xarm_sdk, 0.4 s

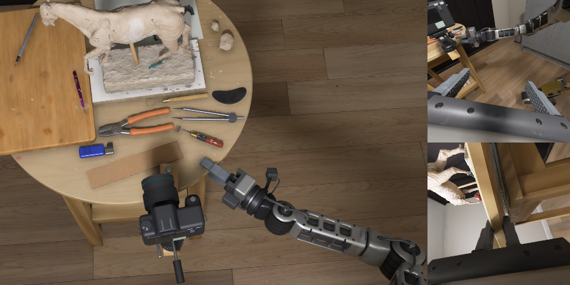R 625 -318 840, 100 7 0, 0 0 -100, 20. L 327 80 939, 10 -90 -43, -95 4 -32, 110. Camera 299 119 2293, 22 -31 -92, -76 -64 4
right.set_servo_cartesian([624.8, -318.1, 839.9, -90.0, 0.0, -86.0])
right.set_gripper_position(153)
left.set_servo_cartesian([327.4, 80.2, 939.3, -143.5, -57.6, -124.7])
left.set_gripper_position(850)

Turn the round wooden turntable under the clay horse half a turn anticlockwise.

right.set_servo_cartesian([630.3, -410.1, 838.0, -90.0, 0.0, -81.5])
right.set_gripper_position(3)
left.set_servo_cartesian([327.6, 79.9, 939.3, -143.6, -57.6, -124.6])
